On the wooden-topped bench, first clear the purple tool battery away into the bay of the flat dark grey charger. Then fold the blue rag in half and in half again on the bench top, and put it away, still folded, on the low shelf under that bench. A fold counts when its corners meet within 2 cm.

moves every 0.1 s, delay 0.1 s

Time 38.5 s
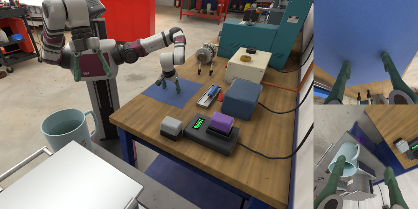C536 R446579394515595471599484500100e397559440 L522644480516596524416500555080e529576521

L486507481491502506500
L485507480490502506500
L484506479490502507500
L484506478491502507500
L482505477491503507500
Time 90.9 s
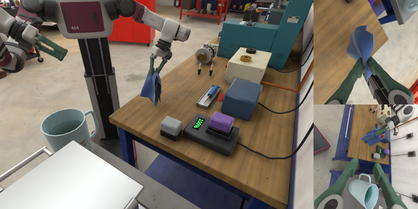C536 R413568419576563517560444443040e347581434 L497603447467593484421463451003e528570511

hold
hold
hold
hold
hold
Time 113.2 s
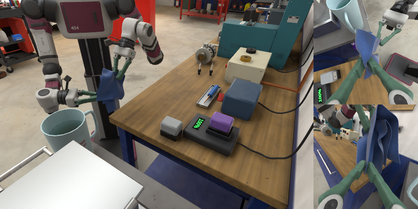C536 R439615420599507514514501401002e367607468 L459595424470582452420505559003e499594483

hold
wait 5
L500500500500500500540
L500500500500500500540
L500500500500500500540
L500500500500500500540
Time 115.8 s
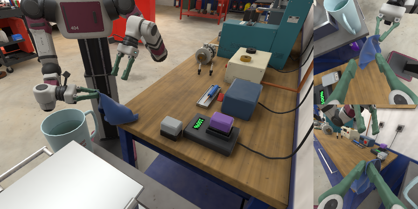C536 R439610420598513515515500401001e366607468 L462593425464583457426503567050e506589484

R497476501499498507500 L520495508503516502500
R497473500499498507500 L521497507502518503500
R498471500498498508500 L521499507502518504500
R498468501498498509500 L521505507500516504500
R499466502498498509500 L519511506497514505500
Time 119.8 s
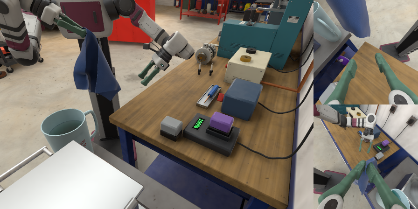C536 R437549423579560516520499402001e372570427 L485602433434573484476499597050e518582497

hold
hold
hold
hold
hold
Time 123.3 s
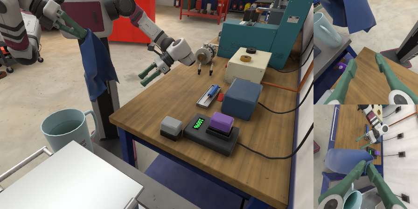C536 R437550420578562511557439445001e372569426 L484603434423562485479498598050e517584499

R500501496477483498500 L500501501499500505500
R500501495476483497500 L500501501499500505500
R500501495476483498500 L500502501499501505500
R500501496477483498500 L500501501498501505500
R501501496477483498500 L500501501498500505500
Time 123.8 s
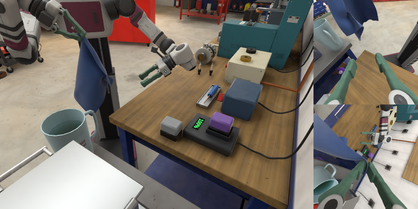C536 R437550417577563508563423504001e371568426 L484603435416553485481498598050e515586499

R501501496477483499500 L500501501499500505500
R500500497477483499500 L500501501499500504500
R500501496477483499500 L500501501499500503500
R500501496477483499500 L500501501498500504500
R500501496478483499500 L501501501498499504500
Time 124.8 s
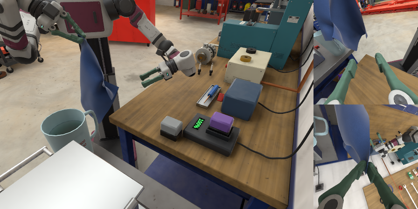C536 R437552413575566503539451578001e372568426 L485604435410541482480500598050e514588501

hold
hold
hold
L500500500
hold
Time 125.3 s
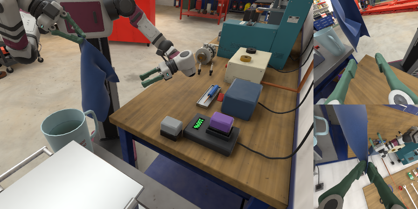C536 R437551413575566503539451577001e372568426 L485604435410540482480500598050e514588501

hold
hold
hold
hold
hold
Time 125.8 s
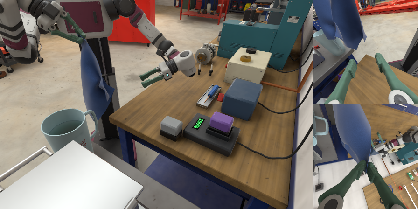C536 R437552413575566503540451577001e372568426 L485604435410540482480500598050e514588501

hold
hold
hold
hold
hold
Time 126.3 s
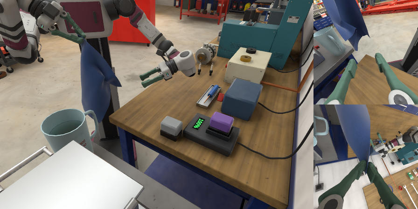C536 R437552413575566503540451577001e372568426 L485604435410540482480500598050e514588501

hold
hold
hold
hold
hold
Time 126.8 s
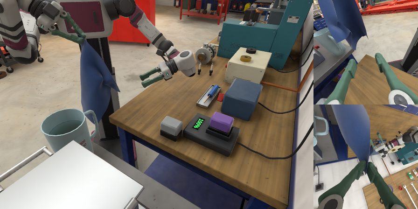C536 R437552413575566503540451577001e372568426 L485604435410541482480500598050e514588501

hold
hold
hold
hold
hold
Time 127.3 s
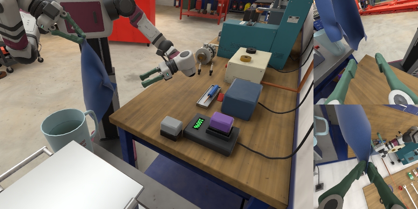C536 R437551413575566503540451577001e372568426 L485604435410541482480500598050e514588501

hold
hold
hold
hold
hold
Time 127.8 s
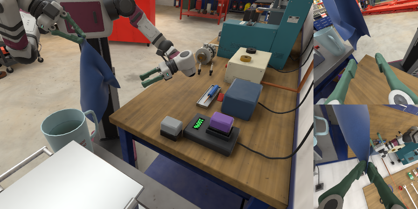C536 R437552413575566503540451577001e372568426 L485604435410541482480500598050e514588501

hold
hold
hold
hold
hold
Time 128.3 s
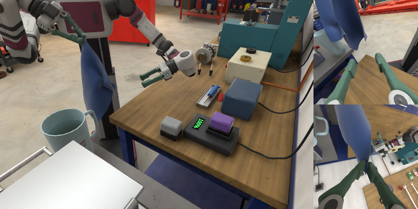C536 R437552413575566503540451577001e372568426 L485604435410541482480500598050e514588501

hold
hold
hold
hold
hold
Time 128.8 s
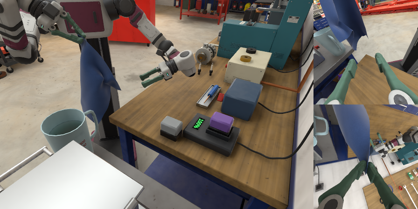C536 R437552413575566503540451577001e372568426 L485604435410541482480500598050e514588501

hold
hold
hold
hold
hold
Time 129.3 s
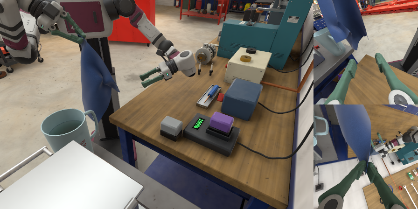C536 R437552413575566503540451577001e372568426 L485604435410541482480500598050e514588501

hold
hold
hold
hold
hold
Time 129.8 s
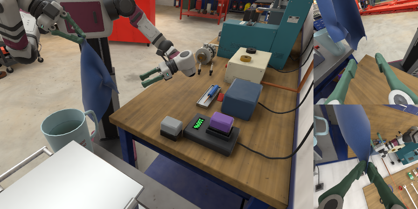C536 R437552413575566503540451577001e372568426 L485604435410541482480500598050e514588501

hold
hold
hold
hold
hold
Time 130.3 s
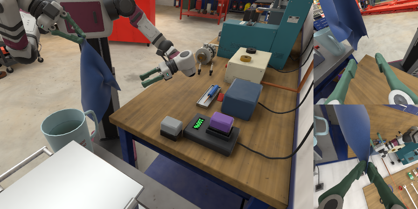C536 R437552413575566503540451577001e372568426 L485604435410541482480500598050e514588501

hold
hold
hold
hold
L493501499
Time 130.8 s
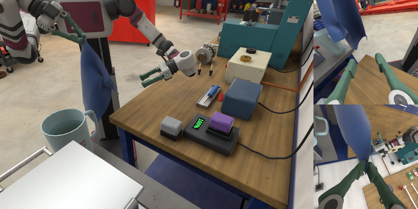C536 R437552413575566503540451577001e372568426 L485604435410541482480500598050e514588501

L486502497
L481503496
L478503495
L475504494
L473504493499500501500
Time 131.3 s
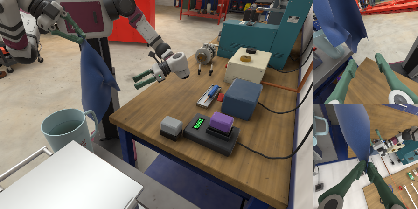C536 R437552413575566503540451577001e372568426 L474606433410541482480500598050e509593500

L472504494
L472504494
L474503494
L478503495500500501500
L481503496
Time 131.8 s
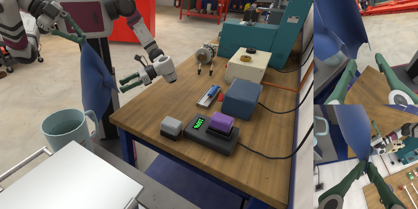C536 R437551413575566503540451577001e372568426 L460608430410539482481500598050e501598497

L485502497
L492501498
hold
hold
hold
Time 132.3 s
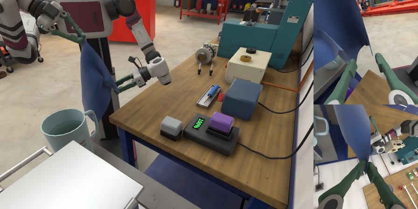C536 R437551413575566503540451577001e372568426 L455609429410539482481500598050e496601496

hold
hold
hold
L496500504502500500505
L491500508504499501500
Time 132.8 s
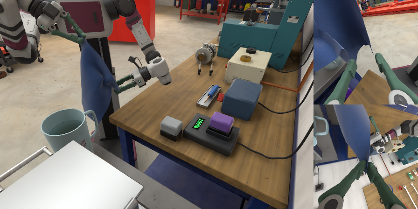C536 R437552413575566503540451577001e372568426 L455609429410539482481500598050e496601496

L488501509505498501500
L487501509506497501500
L486502507507497501500
L484503504507497501500
L484504500505498501500
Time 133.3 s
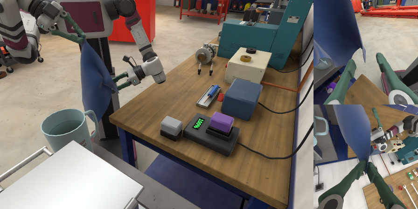C536 R437551413575566503540451577001e372568426 L447610433410540482475487596055e491604500

L484504497
L485505496501500500500
L486505496
L488505496501499500500
L491504496
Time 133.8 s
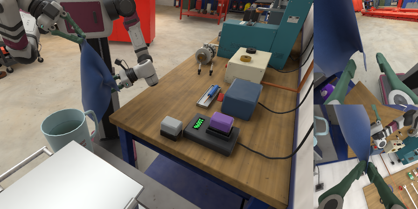C536 R437552413575566503540451577001e372568426 L438613431410540482474484595055e484607498

L495502498
hold
L500500500
hold
hold
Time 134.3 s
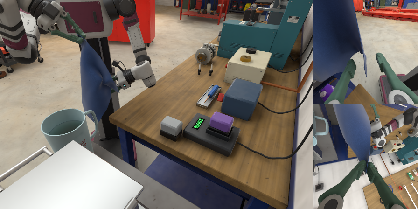C536 R437551413575566503540451577001e372568426 L437614431410540482474484595055e482607498

hold
hold
hold
hold
hold
hold
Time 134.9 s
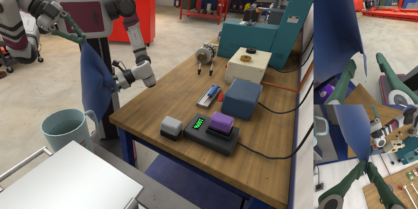C536 R437552413575566503540451577001e372568426 L437614431410540482474484595055e482607498

hold
L500500500500500500475
L503499501
L506499502500500500460
L507499502500500500460
L507499502500500500460
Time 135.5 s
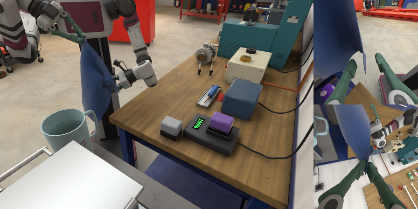C536 R437551413575566503540451577001e372568426 L439613431410540482474484595046e483607498

L504499501500500500460
L501499500500500500467
hold
hold
hold
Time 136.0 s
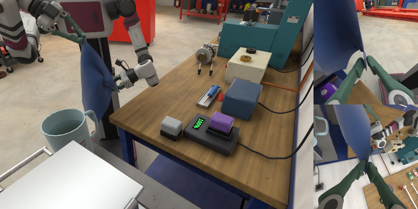C536 R437552413575566503540451577001e372568426 L440613431410540482474484595002e485606498

hold
hold
hold
hold
hold
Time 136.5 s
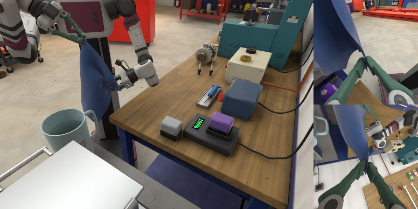C536 R437551413575566503540451577001e372568426 L440613431410540482474484595001e485606498

hold
hold
hold
hold
hold
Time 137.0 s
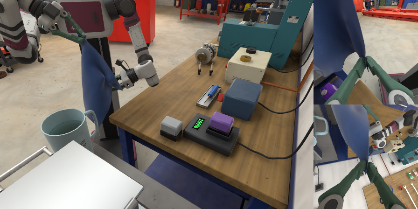C536 R438552413575566503540451577001e372568426 L440613431410540482474484595001e485606498

hold
hold
hold
hold
hold
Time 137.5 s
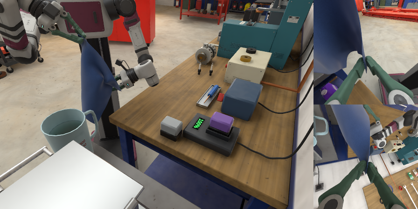C536 R438551413575566503540451577001e372568426 L441613431410540482474484595001e485606498

hold
L499500500
hold
hold
hold
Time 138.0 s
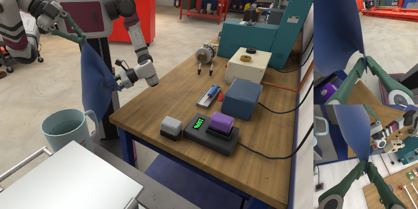C536 R437551413575566503540451577001e372568426 L440613431410540482474484595001e485606498

hold
hold
hold
hold
hold
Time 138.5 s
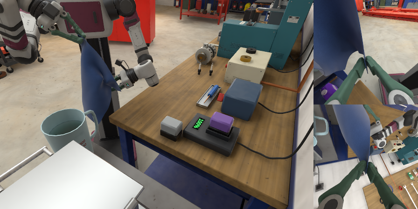C536 R437551413575566503540451577001e372568426 L440613431410540482474484595001e485606498

hold
hold
hold
hold
hold
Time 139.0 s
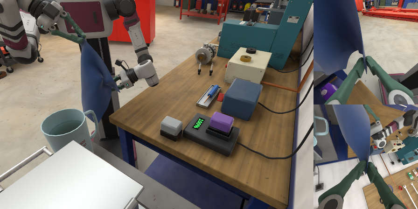C536 R437551413575566503540451577001e372568426 L440613431410540482474484595002e485606498

hold
hold
hold
hold
hold
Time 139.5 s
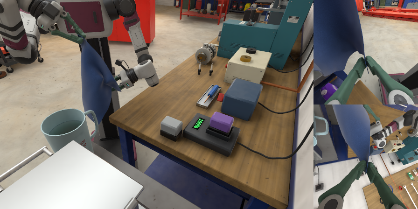C536 R437551413575566503540451577001e372568426 L440613431410540482474484595002e485606498

hold
hold
hold
hold
hold
